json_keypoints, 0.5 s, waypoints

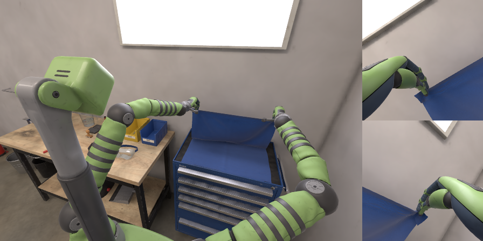R 881 -502 1270, 68 -7 -73, 73 -8 68, 0, tips 11 37 145, 21 42 142, 5 49 144. L 878 -4 1269, 68 -7 -73, -73 8 -68, 0, tips 13 -35 146, 23 -46 142, 6 -50 143. Camera -174 -262 1761, 83 29 -48, 33 -94 -1
{"right": {"points": [799.2, -492.8, 1357.9, 873.4, -500.9, 1263.4, 887.9, -502.5, 1277.1], "thumb": [11.0, 37.4, 145.3], "index": [21.0, 42.2, 142.1], "middle": [5.1, 48.6, 144.1]}, "left": {"points": [797.0, 4.7, 1356.7, 871.2, -3.5, 1262.2, 885.7, -5.1, 1275.8], "thumb": [13.3, -34.8, 146.0], "index": [22.6, -45.9, 142.1], "middle": [6.2, -49.6, 143.4]}}

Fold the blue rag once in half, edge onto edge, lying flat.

{"right": {"points": [856.2, -486.8, 1436.5, 954.3, -501.5, 1368.2, 964.1, -502.9, 1385.6], "thumb": [16.9, 68.7, 139.5], "index": [18.5, 29.1, 134.8], "middle": [5.9, 37.1, 138.7]}, "left": {"points": [854.6, 12.5, 1436.4, 953.1, -2.3, 1368.8, 962.8, -3.8, 1386.2], "thumb": [17.1, -65.4, 141.0], "index": [19.3, -32.3, 135.7], "middle": [5.6, -39.9, 139.0]}}
